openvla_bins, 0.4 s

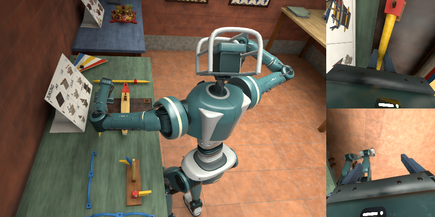R 417 -231 1384, -9 71 70, 87 -28 40, 110. L -375 6 1394, -28 69 67, 96 12 27, 17. Base. Camera 1062, 9 -71 -70

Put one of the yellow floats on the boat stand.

128 128 128 128 128 128 255 127 133 134 128 128 128 1 128 128 128
